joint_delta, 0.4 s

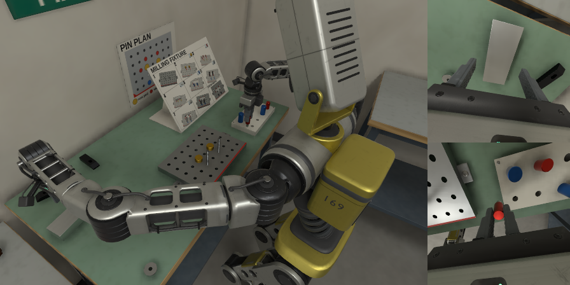R joints 84 57 -81 120 -91 95 -127, 379 -215 94, 0 0 -100, 17 -99 0, 19. L joints 91 55 -95 52 93 -87 -77, 524 489 76, 0 0 -100, 96 27 0, 83. Torso joints 402. Base. Camera -83 535 740, 48 -56 -67, -74 -67 2

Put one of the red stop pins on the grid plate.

R550318507445539534631481 L498500500499501502499500 T502 B500500500
